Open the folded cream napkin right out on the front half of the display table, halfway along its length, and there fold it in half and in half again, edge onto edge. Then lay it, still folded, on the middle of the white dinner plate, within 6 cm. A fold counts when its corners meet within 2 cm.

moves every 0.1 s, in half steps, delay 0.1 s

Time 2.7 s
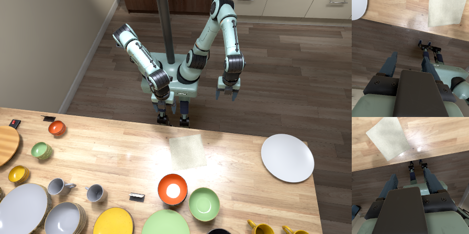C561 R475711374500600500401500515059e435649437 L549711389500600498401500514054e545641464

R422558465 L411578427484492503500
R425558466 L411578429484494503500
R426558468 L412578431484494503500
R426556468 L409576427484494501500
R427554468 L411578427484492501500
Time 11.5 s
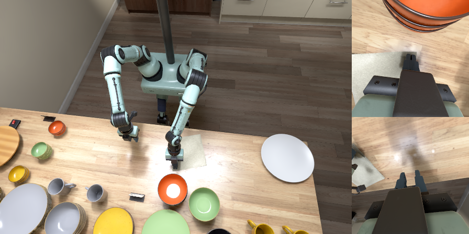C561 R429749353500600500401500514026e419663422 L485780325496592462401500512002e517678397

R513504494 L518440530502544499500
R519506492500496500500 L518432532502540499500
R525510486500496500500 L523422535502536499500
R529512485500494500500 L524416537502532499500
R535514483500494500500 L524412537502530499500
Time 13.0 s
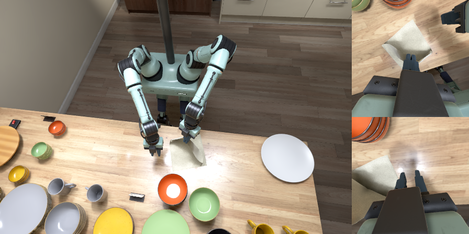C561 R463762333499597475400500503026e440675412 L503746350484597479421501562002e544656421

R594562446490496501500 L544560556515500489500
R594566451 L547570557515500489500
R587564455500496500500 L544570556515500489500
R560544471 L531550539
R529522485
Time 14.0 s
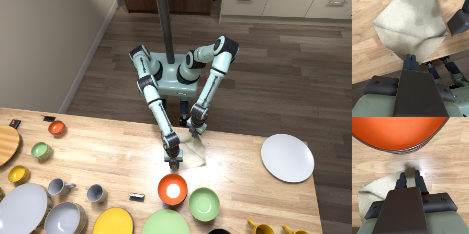C561 R483776323500596471400500500026e455697405 L512761363492599490422500562002e547658421

hold
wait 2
R499526496502500499497
R496548493
R496558493504500499497
R498540494
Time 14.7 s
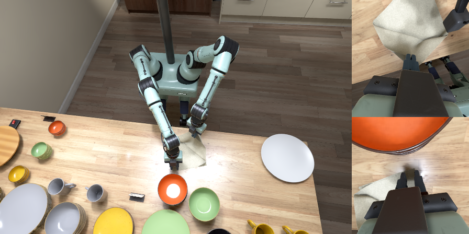C561 R483781322500596472400500500020e455700404 L512760363492599490422500562002e547658421

R499520498500500500500
hold
R501506502500500500497
R500506500500500500496
hold
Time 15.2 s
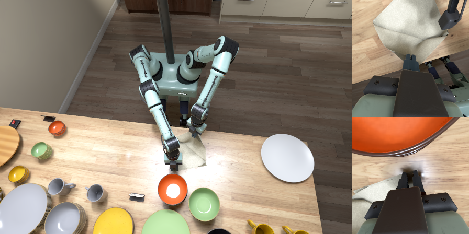C561 R483784321500596472400500500016e455704403 L512760363492599490422500562002e547658421

R501506502500500500503
hold
R501506502500500500491
R498506501501500502491
R498506501502500501491
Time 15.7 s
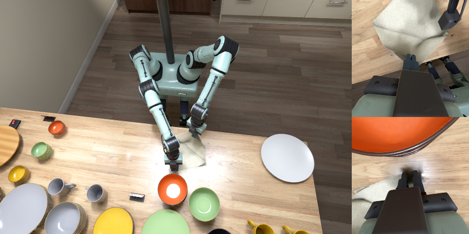C561 R483784321500596472400500500010e455704403 L512760363492599490422500562002e547658421

R500506500502500501495
R501506502502500499495
R501506502500500500500
hold
hold
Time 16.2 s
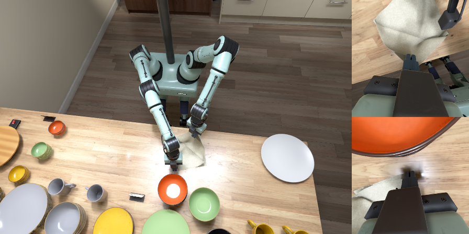C561 R483784321500596472400500500002e455705403 L512760363492599490422500562002e547658421

hold
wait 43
R495482506500504500496 L499490498497502497500
R493458511500506500500 L498478494496504493500
R488436514500508500500 L498466492493506490500
R484430517500510500509 L497462490493506490500
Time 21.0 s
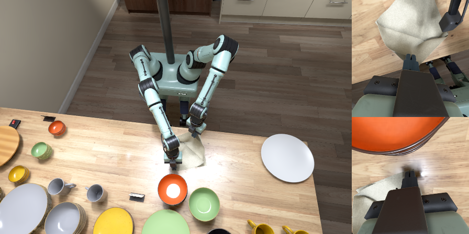C561 R482779323499596472400500503002e455698404 L512757362495599488423504563002e546656422

R479430521504512499500 L495460491493506492500
R474430525505512496500 L493456490496506493500
R464430532508512493500 L491452490499508496500
R457430538510514493500 L488450489499508498500
R452430542510516493500 L488448489500508500500
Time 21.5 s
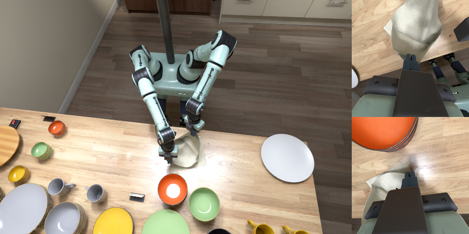C561 R477765328499597475401502511002e451686408 L511749360499599485426509567002e544654425

R451432544512516492500 L486448488500508500500
R449432545512514492500 L486446488500508500500
R452436542512514490500 L486448490499508498500
R466454527 L491464492
L495482497
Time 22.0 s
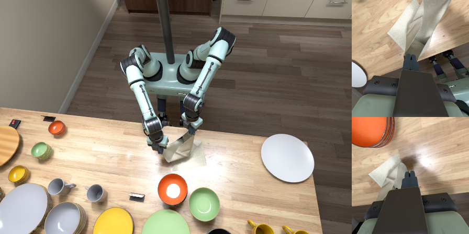C561 R465749337504598483403508523002e439670415 L508736357499599485431510571002e543652427

R497496503
hold
hold
L500500500
hold
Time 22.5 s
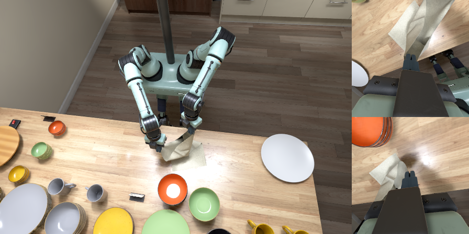C561 R465748338504599484403507524002e438670415 L507736357499599485431510571002e543652427

hold
hold
hold
hold
R476478505499516498490 L494484495498506501500
R453458510499530496500 L488468493496512499500
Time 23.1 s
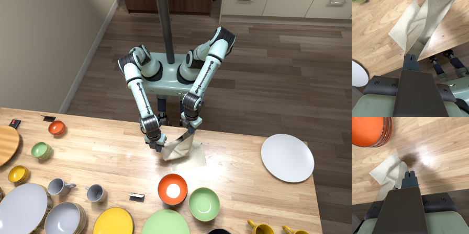C561 R465748338504599484403507524002e438670415 L507736357499599485431510571002e543652427

R433438514496542493500 L482454489493518498500
R431438515496544493500 L479452492491518498500
R431438515496544493500 L481454491491518498500
R433440514496544493500 L482452489491518498500
R433438514496542493500 L482452489491518498500
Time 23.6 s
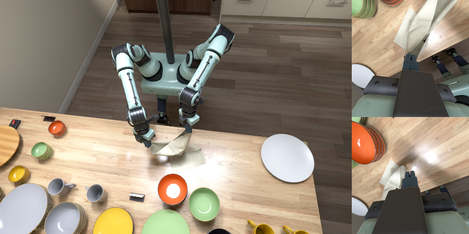C561 R449735341503598479417514554002e431660424 L503725355497598479441516579002e542650430

R431438515496544493500 L480452489493518498500
R431438515498544492500 L481454491493516498500
R431438515498544492500 L479456492493516496500
R431440513496542495500 L476456490491518497500
R429440513496542495500 L474456491491518498500
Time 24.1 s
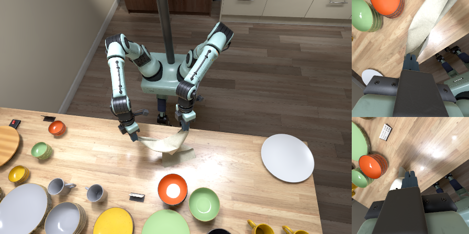C561 R436722344501597476438519576002e426654430 L500716353496597474451521585002e541649431

R427442514496544495500 L474458491491518498500
R427442514496544493500 L472460492491518498500
R425444514494542494500 L465458490491518498500
R419444516494538495500 L459458489491516498500
R409442517492532500500 L445452490490516501500
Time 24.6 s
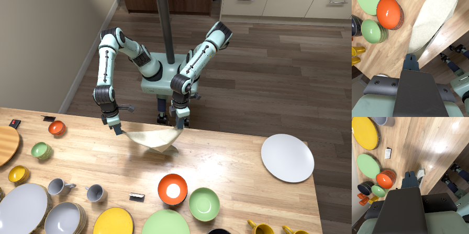C561 R420709347497596473466525591002e421650437 L493707351494595469464527589002e539648431

R396440517489524505500 L430446490489516505500
R389440519486518508500 L417442490488518508500
R382442519485516511500 L409444490485518507500
R382446519485516511500 L403450490485518507500
R382448519485516511500 L398452489485516507500e464516463
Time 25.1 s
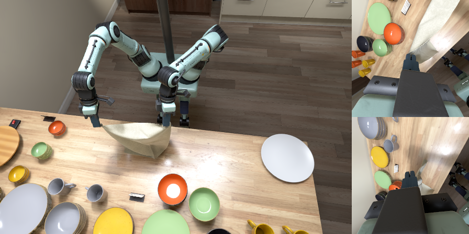C561 R397697351488593465481532593002e415648444 L477695348486591461474534590002e535649427

R382448519485516511500 L398452489488516508500
R381446520485516511500 L398452489488516508500
R381446520485516511500 L399452491488518508500
R381446521484516509500 L399452491485518507500
R383448521484518509500 L397452492485516507500
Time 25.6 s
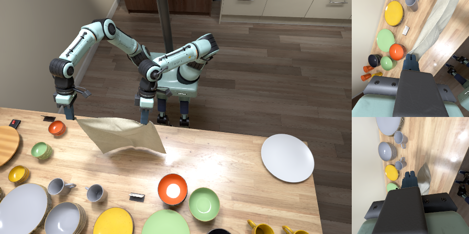C561 R371685355476587457489542590002e409647450 L454684346476586456484542589002e525653419

R389450519484516509500 L403454492487516506500
R422464513490512507500 L432470496491510505500
R460482506 L467486495
hold
hold
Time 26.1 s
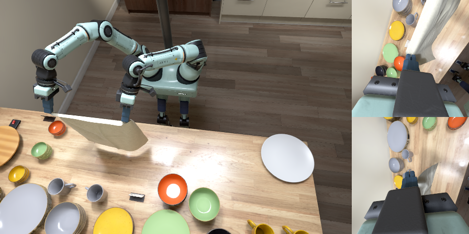C561 R353677358468582452495549587002e405648450 L439677345469582452490547587002e513656415

hold
hold
hold
hold
hold
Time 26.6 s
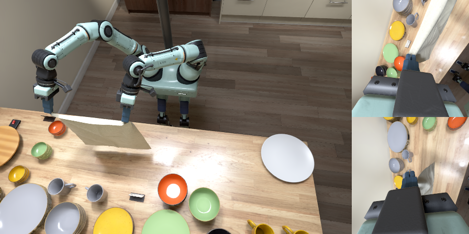C561 R353677358468582452495549587002e405648450 L439677345469582452490548587002e513656415

hold
hold
hold
hold
hold
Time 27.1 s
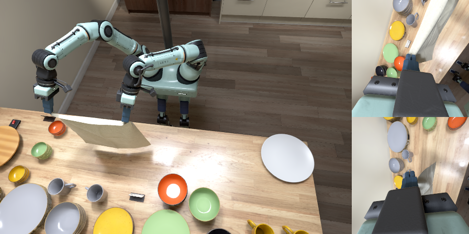C561 R353677358468582452495549587002e405648450 L439677345469582452490548587002e513656415

hold
hold
hold
hold
hold
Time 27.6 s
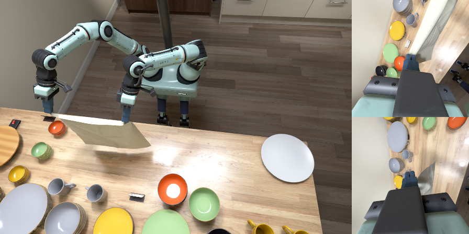C561 R353677358468582452495549587002e405648450 L439677345469582452490548587002e513656415

hold
hold
hold
hold
hold
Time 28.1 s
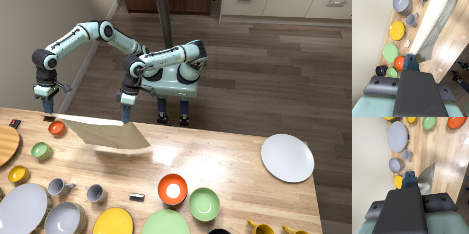C561 R353677358468582452495549587002e405648450 L439677345469582452490548587002e513656415

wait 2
R492500452485500505500 L492500454487502504500
R486500406471500509500 L484500407471504507500
R480502366460500514500 L480502366459504510500
R478502358458500515500 L478500358455504511500
R478500360457498515500 L478498358455504511500
R481504374460498514500 L481502374459504508500
